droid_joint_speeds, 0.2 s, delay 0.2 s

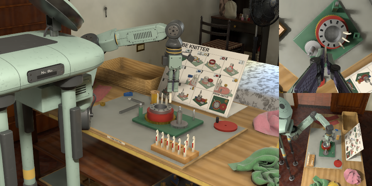R joints -45 116 72 98 61 103 -22, 670 -91 176, -1 0 -100, 64 77 0, 4. Torso joints 581. Base. Camera -648 -1124 763, 69 64 -34, 68 -73 1

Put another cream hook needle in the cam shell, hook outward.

[-0.03, -0.01, 0.00, 0.01, 0.01, -0.04, -0.02, 1.00, 0.000, 0.000, 0.000, 0.00]
